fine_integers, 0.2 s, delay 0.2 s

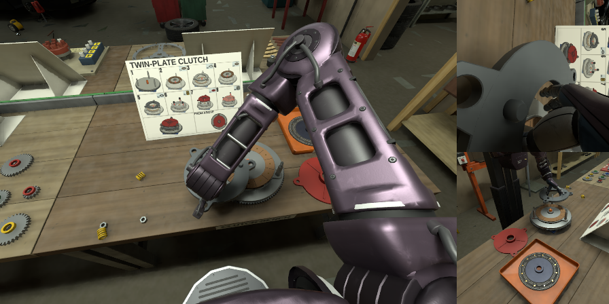R 404 -64 951, 11 -56 -82, 86 47 -20, 81, tips 41 11 104, 20 108 94, -3 101 105, -12 93 102, -33 104 71. Base. Head -13 52. Camera 127 -19 1435, 60 -14 -79, -23 -97 0
40430,-6405,95069,12923,23392,-6431,8060,4095,1051,10388,1975,10762,9394,-251,10104,10518,-1212,9278,10169,-3254,10382,7109,0,0,0,-2311,9069

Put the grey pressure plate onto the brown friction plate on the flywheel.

40388,-6301,95877,13163,23349,-6350,8060,4882,-2427,8935,2011,10709,9417,-1131,11639,9434,-2231,10985,9161,-3256,10352,7199,-2,-6,-1,-2310,9070
